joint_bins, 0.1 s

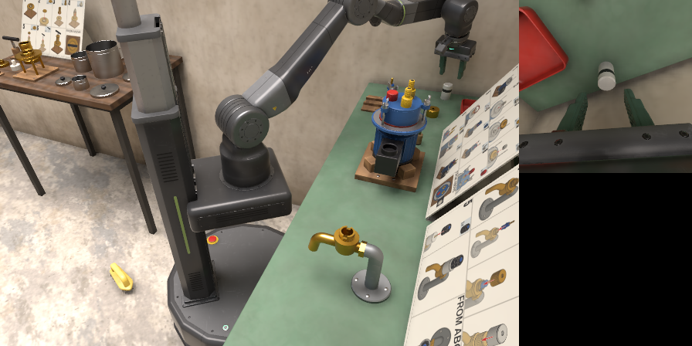R joints -17 61 31 5 73 -19, 808 173 862, 21 14 -97, -57 82 0, 50. Torso joints 320. Base. Camera -49 -948 1459, 12 78 -61, 98 -20 -6

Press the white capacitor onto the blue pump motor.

128 130 126 128 128 127 115 128 128 128 128
